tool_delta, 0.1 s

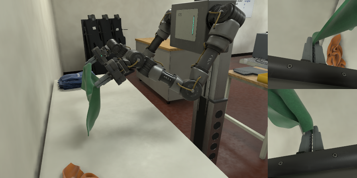R -311 289 1206, -82 50 -28, -47 -87 -16, 4. L -170 287 802, -82 50 -29, 47 87 17, 3. Base. Camera 1446, -1 36 93, 100 2 0

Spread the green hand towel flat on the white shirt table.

R495493499500500500496 L495507499500500500499 B500500500
